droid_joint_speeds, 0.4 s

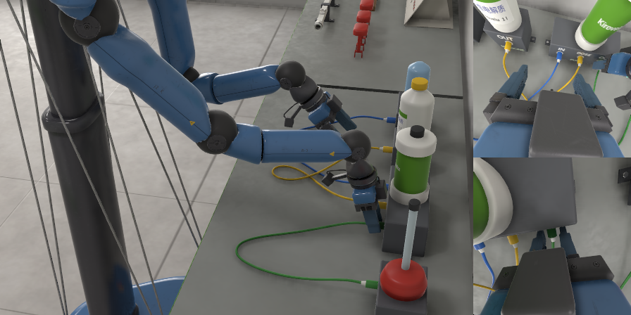R joints -19 33 52 -6 -69 21, 652 -36 856, 28 0 -96, -1 -100 0, 30. L joints -11 -2 113 -8 -69 11, 561 151 975, 68 0 -73, 0 -100 0, 94. Torso joints 759. Base. Camera 663 -1331 1909, -22 80 -56, 97 24 -3

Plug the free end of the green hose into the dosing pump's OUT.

[-0.02, -0.15, 0.50, 0.00, -0.34, -0.01, 0.68, 0.00, -0.01, 0.01, 0.00, 0.00, 0.00, 0.00, 0.000, 0.000, 0.000, 0.000]
